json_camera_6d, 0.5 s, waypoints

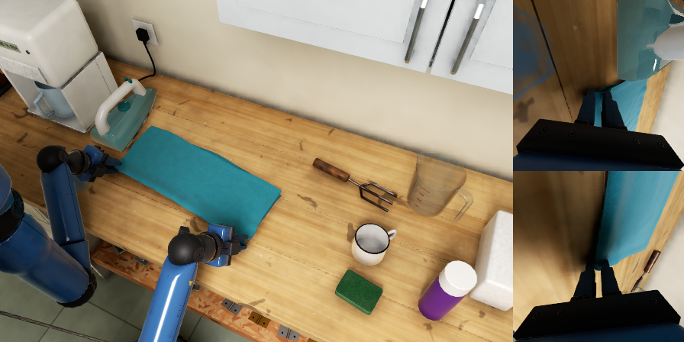R -41 184 1078, 49 6 87, 13 -99 0, 15. L -432 -16 1253, 38 5 93, 55 -82 -18, 17. Camera 1001, -6 -58 -81
{"right": {"position": [-0.041, 0.184, 1.078], "rotation": [-0.860, -0.110, 0.498, 0.127, -0.992, 0.001], "gripper": 0.015}, "left": {"position": [-0.432, -0.016, 1.253], "rotation": [-0.747, -0.575, 0.334, 0.549, -0.817, -0.178], "gripper": 0.017}}

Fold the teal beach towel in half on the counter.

{"right": {"position": [-0.051, 0.185, 1.051], "rotation": [-0.861, -0.104, 0.498, 0.140, -0.990, 0.035], "gripper": 0.018}, "left": {"position": [-0.444, -0.020, 1.224], "rotation": [-0.746, -0.575, 0.335, 0.553, -0.816, -0.169], "gripper": 0.018}}
